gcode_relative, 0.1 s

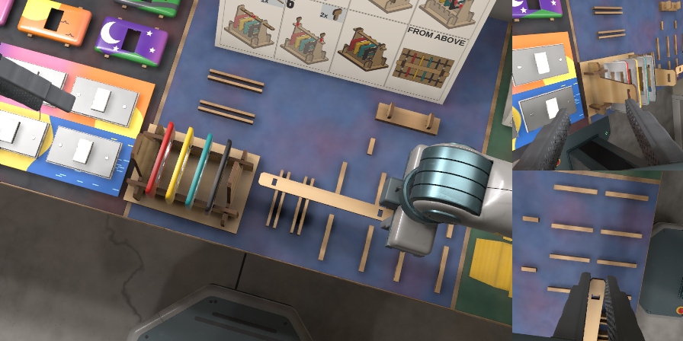R 439 -161 142, 0 -1 -100, -100 3 0, 19. L 456 359 197, -1 -62 -78, -1 -78 62, 70. Base. Camera 269 17 1001, 21 4 -98, 27 -96 2

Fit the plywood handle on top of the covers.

T1 G91 G1 X-1.4 Y7.2 Z1.5 A0.3 B-0.1 C0.1 S0.4
T2 G91 G1 X-1.0 Y11.0 Z2.8 A-1.5 B0.0 C0.4 S70.2
